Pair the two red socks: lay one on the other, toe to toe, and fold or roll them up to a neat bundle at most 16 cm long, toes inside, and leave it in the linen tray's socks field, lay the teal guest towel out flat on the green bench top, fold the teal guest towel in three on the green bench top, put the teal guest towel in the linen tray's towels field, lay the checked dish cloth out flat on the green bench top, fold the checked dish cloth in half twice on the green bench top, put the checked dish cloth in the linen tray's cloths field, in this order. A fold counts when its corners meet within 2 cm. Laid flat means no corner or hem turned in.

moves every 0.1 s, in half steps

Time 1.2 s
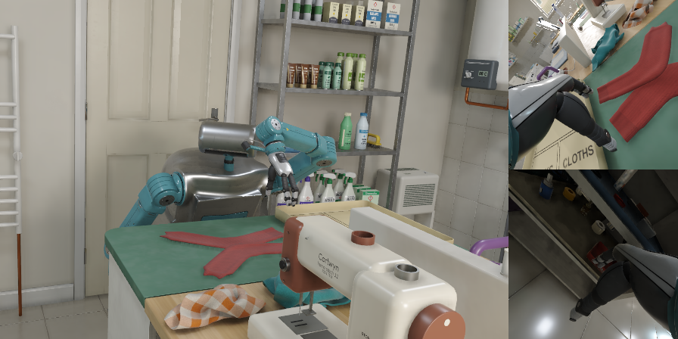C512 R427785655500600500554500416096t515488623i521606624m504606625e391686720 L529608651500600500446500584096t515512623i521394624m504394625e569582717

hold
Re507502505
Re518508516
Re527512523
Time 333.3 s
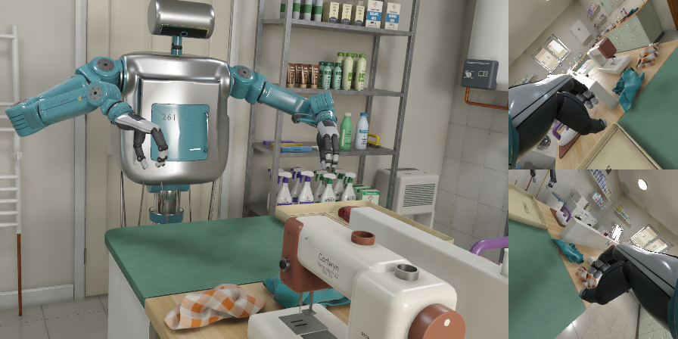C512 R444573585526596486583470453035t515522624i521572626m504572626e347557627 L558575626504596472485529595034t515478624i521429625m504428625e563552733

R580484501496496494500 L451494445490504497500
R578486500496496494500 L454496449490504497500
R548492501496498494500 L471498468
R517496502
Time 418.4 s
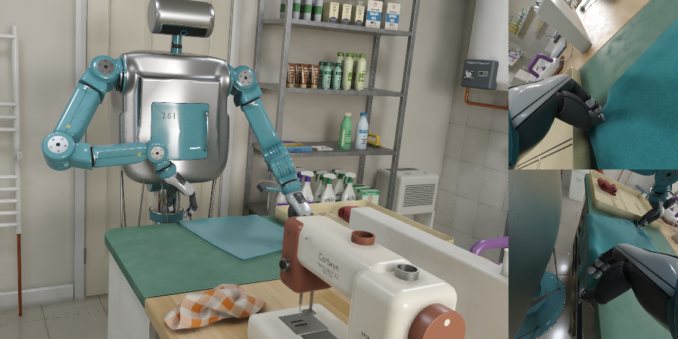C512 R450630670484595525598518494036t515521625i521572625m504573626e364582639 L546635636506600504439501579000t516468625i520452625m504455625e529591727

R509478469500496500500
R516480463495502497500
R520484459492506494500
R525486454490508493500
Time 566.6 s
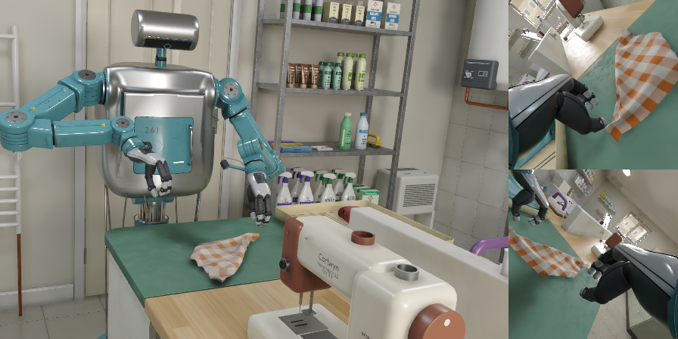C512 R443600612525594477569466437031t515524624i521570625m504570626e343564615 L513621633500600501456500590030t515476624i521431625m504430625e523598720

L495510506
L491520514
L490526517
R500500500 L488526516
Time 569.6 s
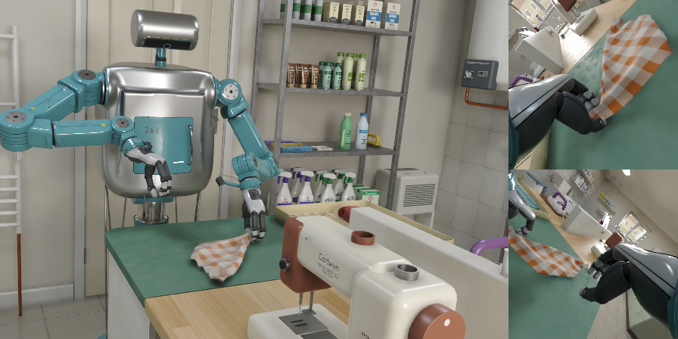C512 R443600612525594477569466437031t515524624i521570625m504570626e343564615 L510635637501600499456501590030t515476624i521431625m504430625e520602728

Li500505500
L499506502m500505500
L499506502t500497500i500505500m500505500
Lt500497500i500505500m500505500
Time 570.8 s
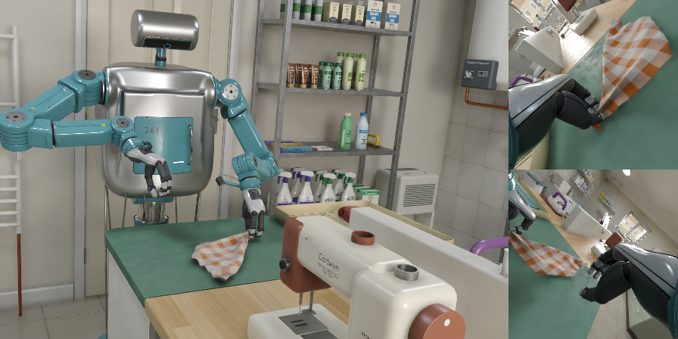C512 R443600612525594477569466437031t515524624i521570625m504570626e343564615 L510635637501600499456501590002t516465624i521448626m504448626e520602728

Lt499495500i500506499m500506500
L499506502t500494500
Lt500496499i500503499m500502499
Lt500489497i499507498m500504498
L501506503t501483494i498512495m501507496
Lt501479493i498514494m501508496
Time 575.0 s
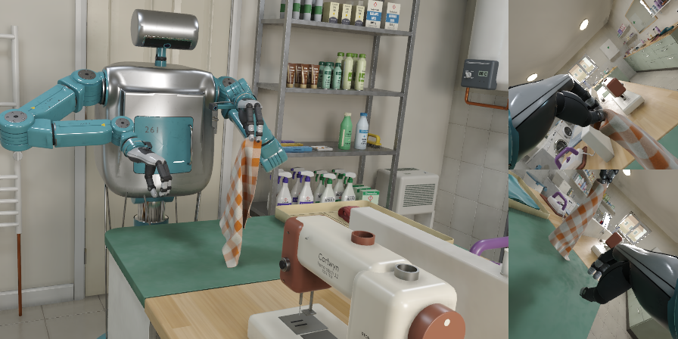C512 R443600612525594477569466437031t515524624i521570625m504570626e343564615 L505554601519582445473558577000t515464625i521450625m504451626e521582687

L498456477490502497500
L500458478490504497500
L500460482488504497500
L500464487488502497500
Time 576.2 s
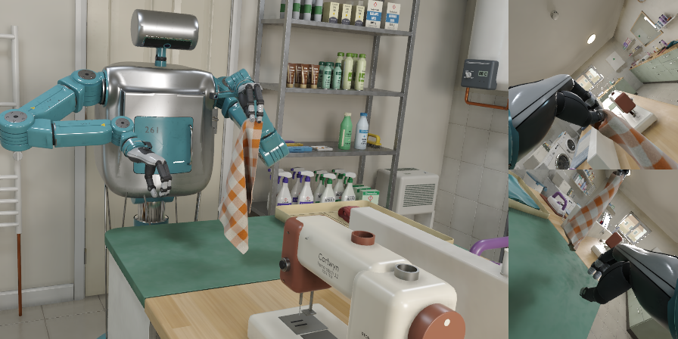C512 R443600612525594477569466437031t515524624i521570625m504570626e343564615 L504542595520574436478567571000t515464625i521450625m504451626e521576682

hold
hold
hold
hold
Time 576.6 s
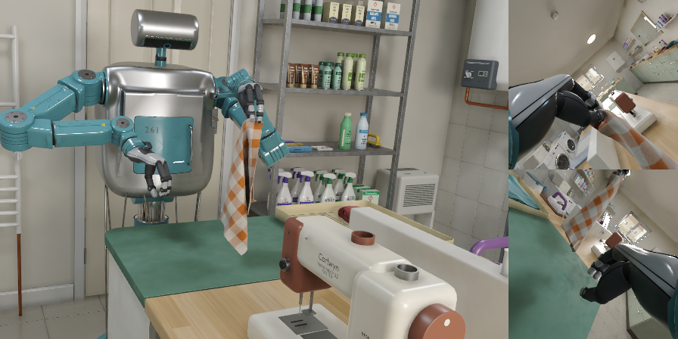C512 R443600612525594477569466437031t515524624i521570625m504570626e343564615 L504542595520574436478567571000t515464625i521450625m504451626e521576682

hold
hold
hold
hold
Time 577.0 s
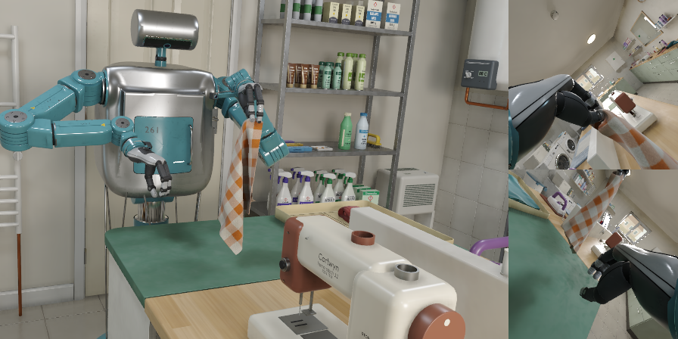C512 R443600612525594477569466437031t515524624i521570625m504570626e343564615 L504542595520574436478567571000t515464625i521450625m504451626e521576682

hold
hold
hold
hold
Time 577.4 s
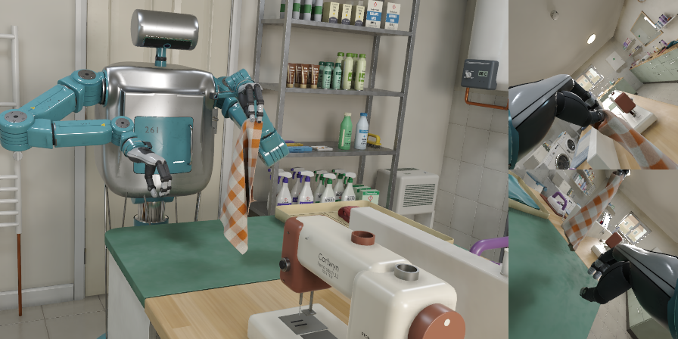C512 R443600612525594477569466437031t515524624i521570625m504570626e343564615 L504542595520574436478567571000t515464625i521450625m504451626e521576682

hold
hold
hold
hold
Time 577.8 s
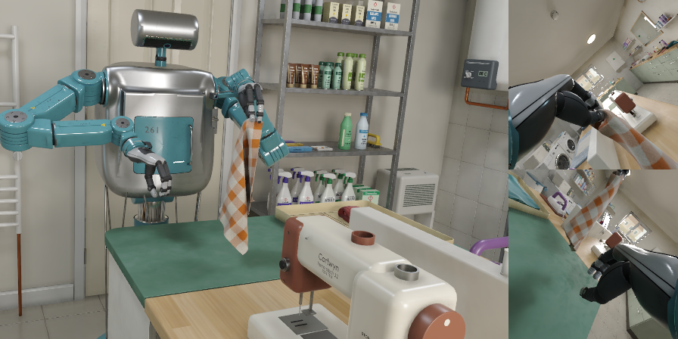C512 R443600612525594477569466437031t515524624i521570625m504570626e343564615 L504542595520574436478567571000t515464625i521450625m504451626e521576682

hold
hold
hold
hold
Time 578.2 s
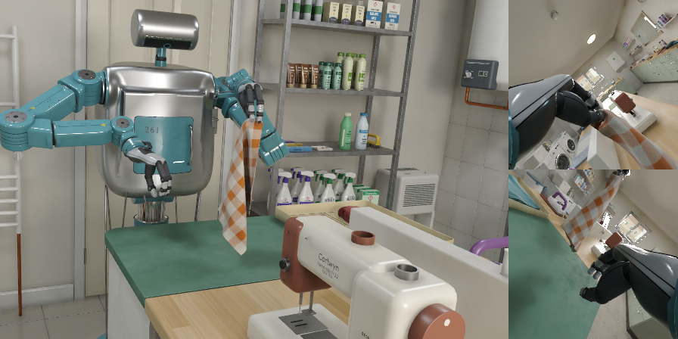C512 R443600612525594477569466437031t515524624i521570625m504570626e343564615 L504542595520574436478567571000t515464625i521450625m504451626e521576682

hold
hold
hold
hold
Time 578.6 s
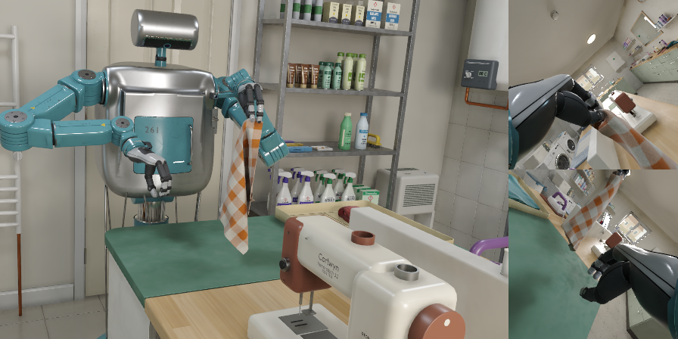C512 R443600612525594477569466437031t515524624i521570625m504570626e343564615 L504542595520574436478567571000t515464625i521450625m504451626e521576682

hold
hold
hold
hold
hold
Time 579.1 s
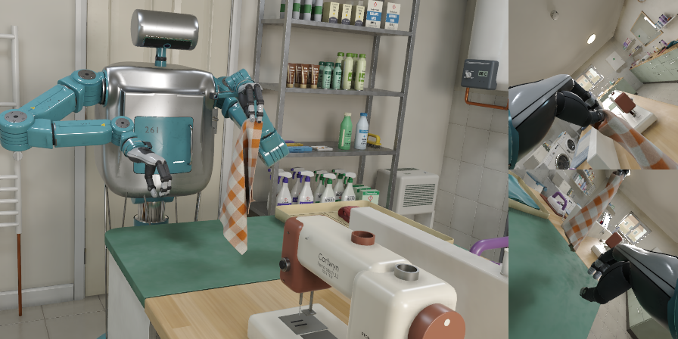C512 R443600612525594477569466437031t515524624i521570625m504570626e343564615 L504542595520574436478567571000t515464625i521450625m504451626e521576682

hold
hold
hold
hold
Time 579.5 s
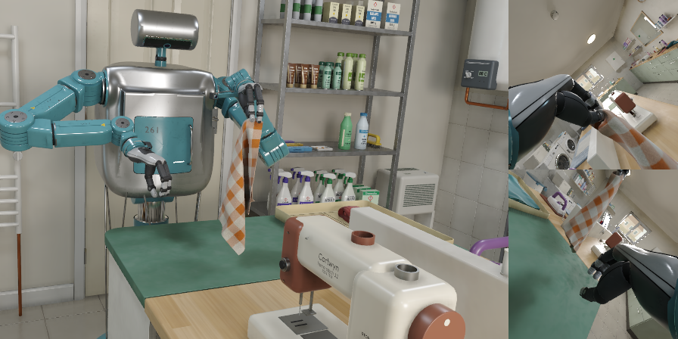C512 R443600612525594477569466437031t515524624i521570625m504570626e343564615 L504542595520574436478567571000t515464625i521450625m504451626e521576682

hold
L500500500500498500500
L499500497500488500500
L498498495500478500500
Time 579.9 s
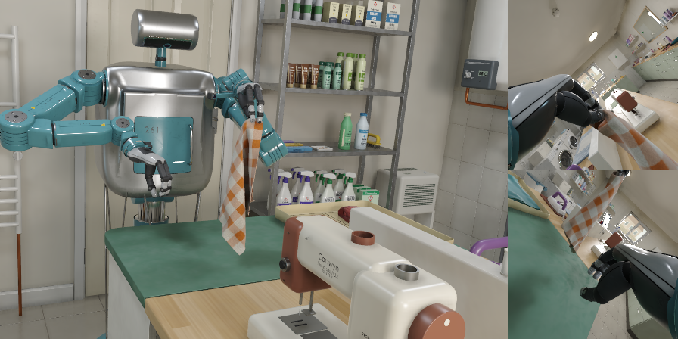C512 R443600612525594477569466437031t515524624i521570625m504570626e343564615 L505542595523574437474567570000t515464625i521450625m504451626e520576681

L498498495500474500500
L497500496500472500500e487480476
L497500496500472500500e495470478
L500498496500472500500
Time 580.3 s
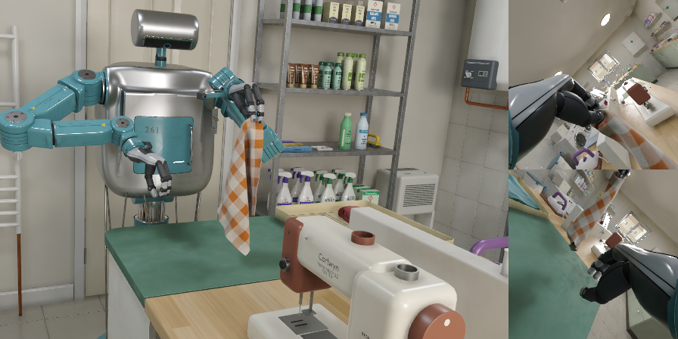C512 R443600612525594477569466437031t515524624i521570625m504570626e343564615 L505542594535574443460567563000t515464625i521450625m504451626e517572676

L498498495500472500500
L495500496500472500500
L495500496501474498500
L497500496501474498500
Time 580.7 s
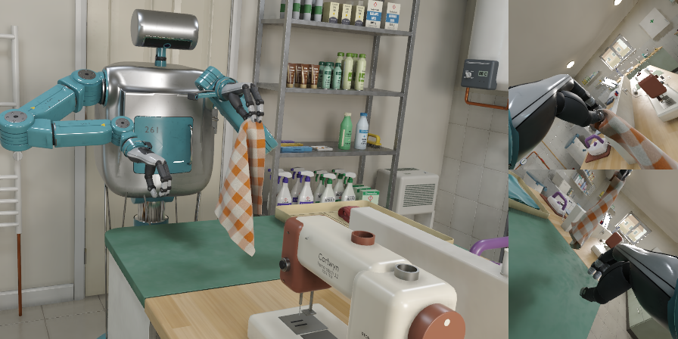C512 R443600612525594477569466437031t515524624i521570625m504570626e343564615 L504542594546574452449567553000t515464625i521450625m504451626e511569670

L497500496500472500500
L497500496500472500500
L499500497500472500500e475476477
L499500497500472500500
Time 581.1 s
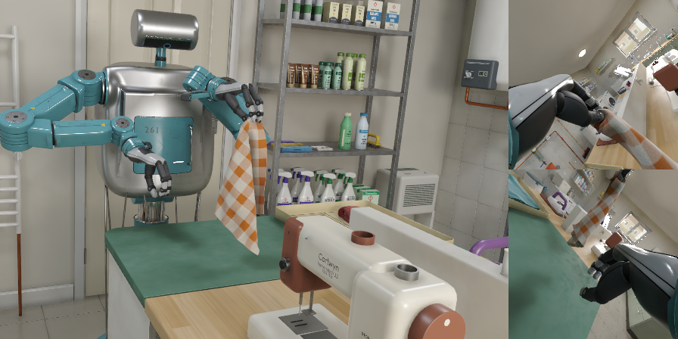C512 R443600612525594477569466437031t515524624i521570625m504570626e343564615 L504542594556574462438567541000t515464625i521450625m504451626e505565666

L499500497500472500500
L497498496500474500500e460484481
L498500495500474500500e448494484
L500500496500472500500e441498485
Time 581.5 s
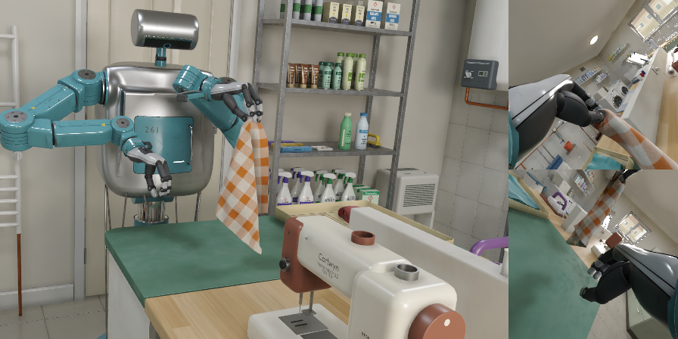C512 R443600612525594477569466437031t515524624i521570625m504570626e343564615 L504541593561574473432567530000t515464625i521450625m504451626e496562662

L499500497500472500500e443494486
L499500497500472500500e444488487
L501500498500472500500e446482487
L501502498500472500500e450478489
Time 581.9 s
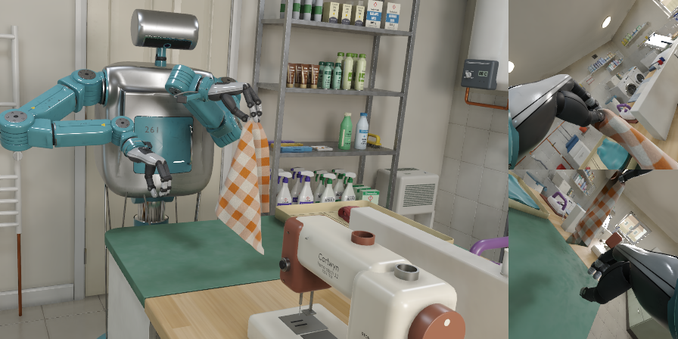C512 R443600612525594477569466437031t515524624i521570625m504570626e343564615 L505542593565575488426566513000t515464625i521450625m504451626e484559659

L499500497500474500500e452472490
L502500496501476498500
L504500497501486498500
L503500499
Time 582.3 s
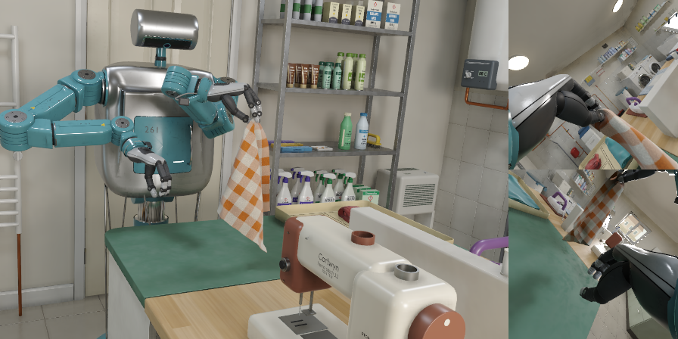C512 R443600612525594477569466437031t515524624i521570625m504570626e343564615 L505542593567574498426567503000t515464625i521450625m504451626e477553657

hold
hold
hold
hold
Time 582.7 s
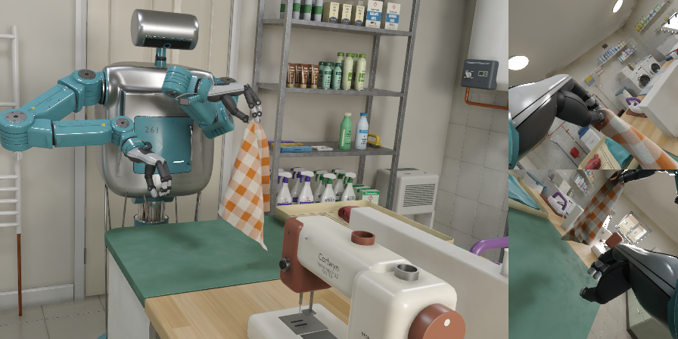C512 R443600612525594477569466437031t515524624i521570625m504570626e343564615 L505542593567574498426567503000t515464625i521450625m504451626e477553657

hold
hold
hold
hold
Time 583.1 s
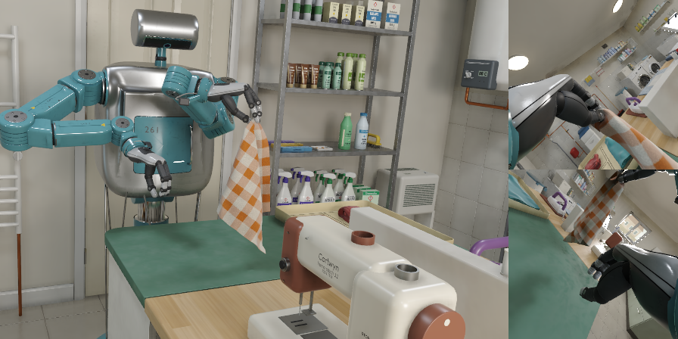C512 R443600612525594477569466437031t515524624i521570625m504570626e343564615 L505542593567574498426567503000t515464625i521450625m504451626e477553657

hold
hold
hold
hold
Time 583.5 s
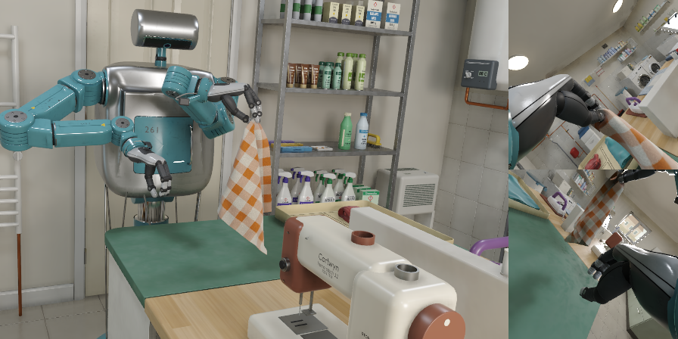C512 R443600612525594477569466437031t515524624i521570625m504570626e343564615 L505542593567574498426567503000t515464625i521450625m504451626e477553657

hold
hold
hold
hold
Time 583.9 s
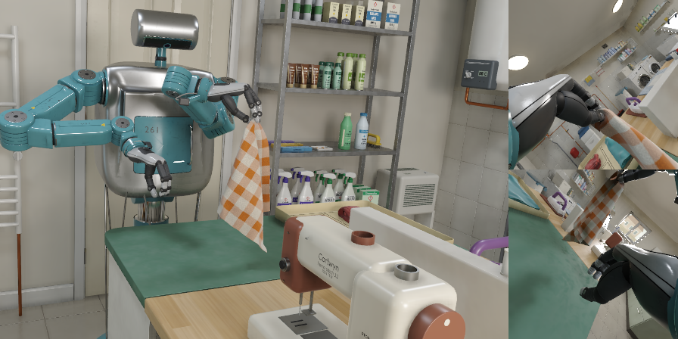C512 R443600612525594477569466437031t515524624i521570625m504570626e343564615 L505542593567574498426567503000t515464625i521450625m504451626e477553657

hold
hold
hold
hold
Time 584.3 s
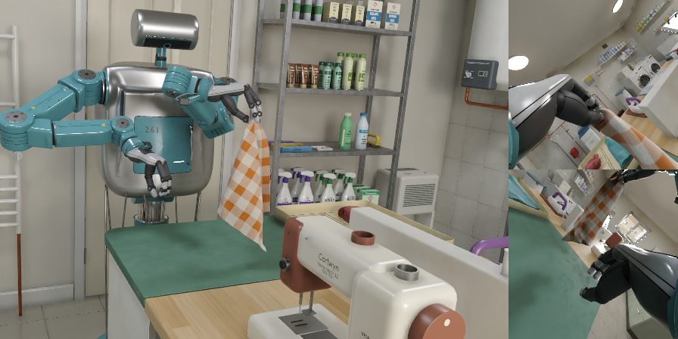C512 R443600612525594477569466437031t515524624i521570625m504570626e343564615 L505542593567574498426567503000t515464625i521450625m504451626e477553657

hold
hold
hold
hold
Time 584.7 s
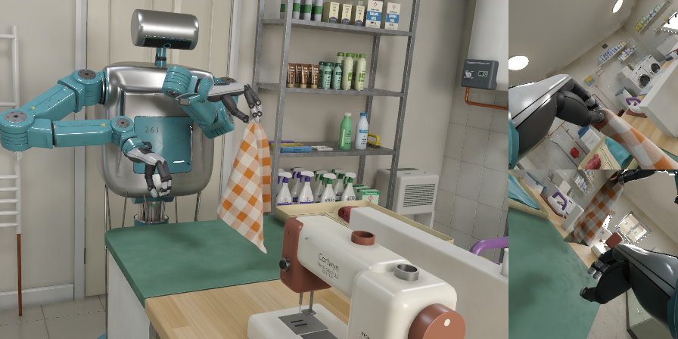C512 R443600612525594477569466437031t515524624i521570625m504570626e343564615 L505542593567574498426567503000t515464625i521450625m504451626e477553657

hold
hold
hold
hold
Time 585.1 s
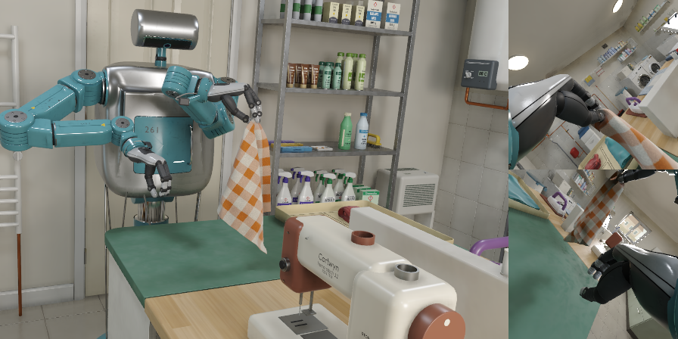C512 R443600612525594477569466437031t515524624i521570625m504570626e343564615 L505542593567574498426567503000t515464625i521450625m504451626e477553657

hold
hold
hold
hold
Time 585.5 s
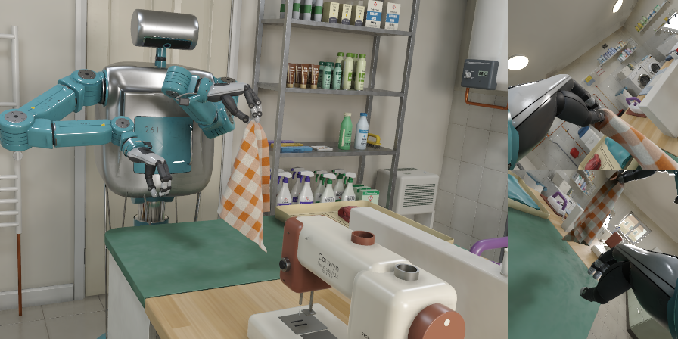C512 R443600612525594477569466437031t515524624i521570625m504570626e343564615 L505542593567574498426567503000t515464625i521450625m504451626e477553657

hold
hold
L491504509500502500500e493520505
L487510518500506500500
L489514523500508500500e498548513
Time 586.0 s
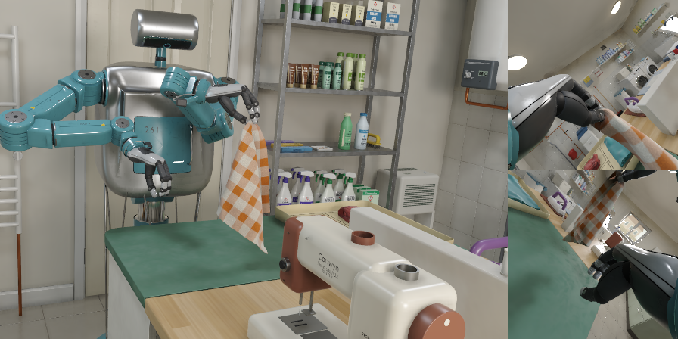C512 R443600612525594477569466437031t515524624i521570625m504570626e343564615 L503543596567574496426567505000t515464625i521450625m504451626e476557658

L495518524500508500500
L502520523500508500500
L508522521500506500500
L510524520500506500500
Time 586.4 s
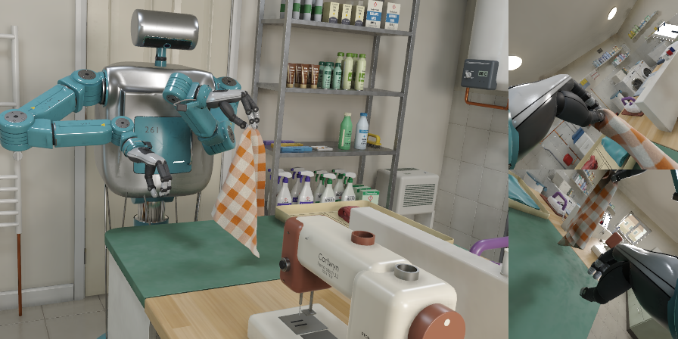C512 R443600612525594477569466437031t515524624i521570625m504570626e343564615 L504547600566574491426567509000t515464625i521450625m504451626e479567662

L511528519500508500500e524538518
L516532519
L521536521
L527542522e531536524
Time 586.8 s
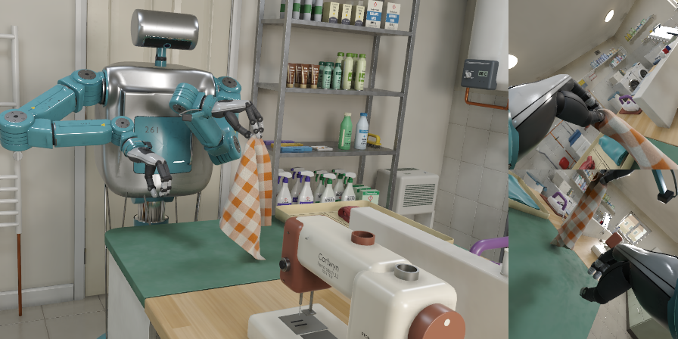C512 R443600612525594477569466437031t515524624i521570625m504570626e343564615 L508555604566574489426567511000t515464625i521450625m504451626e483575666

L533548523
L542554524e542538533
L544556528e547536536
L544556528
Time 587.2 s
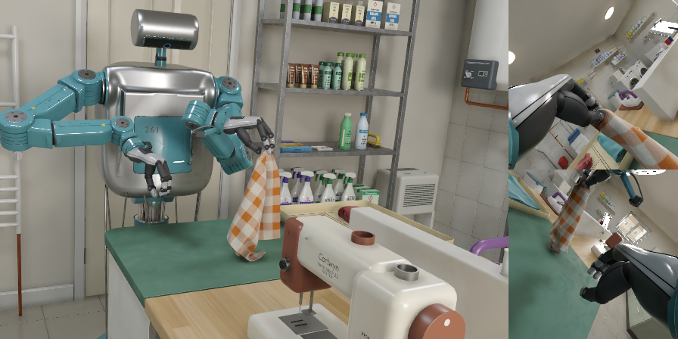C512 R443600612525594477569466437031t515524624i521570625m504570626e343564615 L517566610566574489426567511000t515464625i521450625m504451626e493584673

L543554525
L541550520501502503500
L539548512502504505500
L541548506501504507500
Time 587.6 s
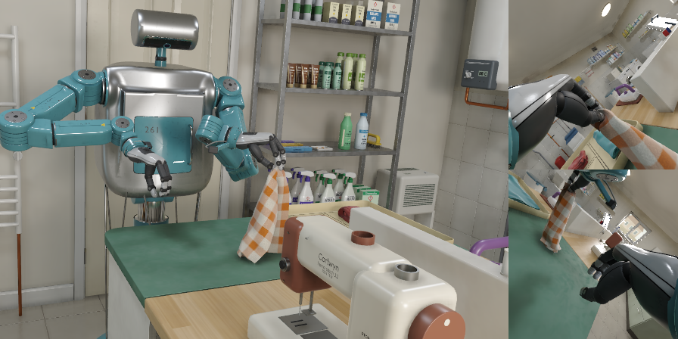C512 R443600612525594477569466437031t515524624i521570625m504570626e343564615 L526577613564576489425565513000t515464625i521450625m504451626e498591681

L544546501501504507500
L544544497502504505500
L543544494502506505500
L539540492501512507500e529508527
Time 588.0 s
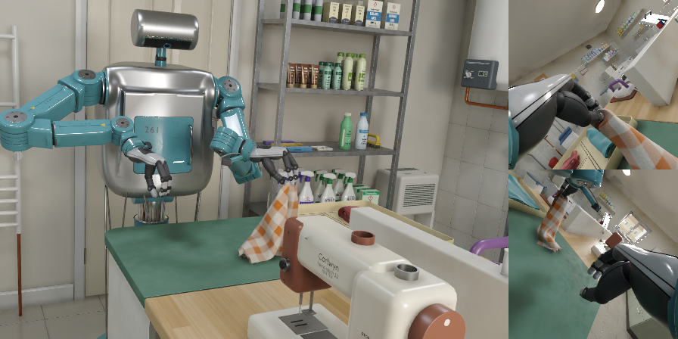C512 R443600612525594477569466437031t515524624i521570625m504570626e343564615 L535587612560579487423561517000t515464625i521450625m504451626e502595687

L535538492503520508500
L536536490502524510500
L536534489502524510500
L534532485503524508500
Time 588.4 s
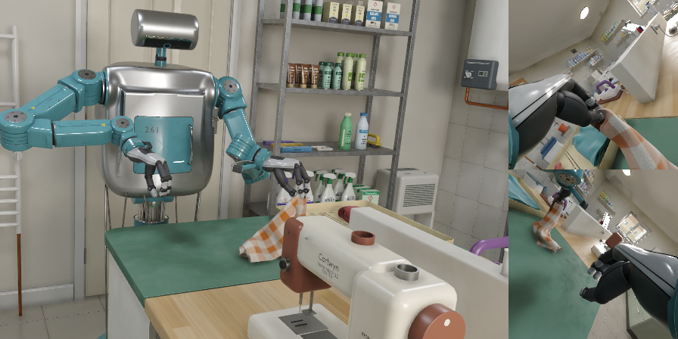C512 R443600612525594477569466437031t515524624i521570625m504570626e343564615 L542595610551583480423555532000t515464625i521450625m504451626e509596694

L532530484503524508500
L529526485502522510500
L525522485503522508500
L522522486504524506500
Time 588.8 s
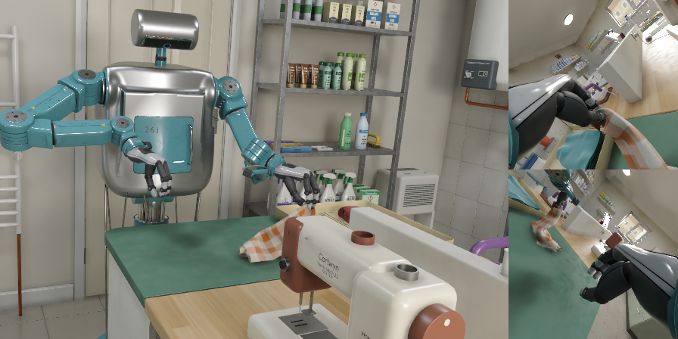C512 R443600612525594477569466437031t515524624i521570625m504570626e343564615 L548601606542587474426550546000t515464625i521450625m504451626e514596698

L519520487502524505500
L519518489503524504500
L517520488503524504500
L517520488503524504500
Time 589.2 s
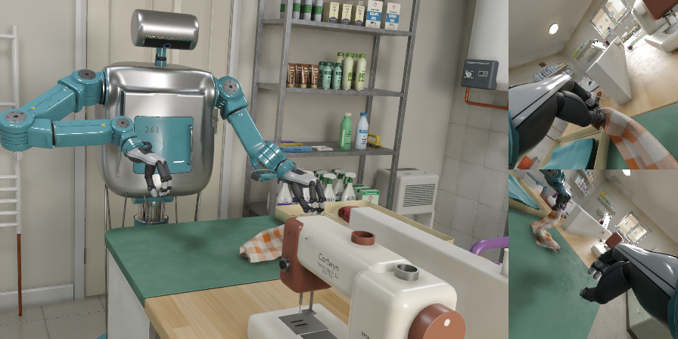C512 R443600612525594477569466437031t515524624i521570625m504570626e343564615 L551605603535589469434547559000t515464625i521450625m504451626e519595703

L514516489503524504500
L511514490503524504500
L511514490503522504500
L511512490503522504500
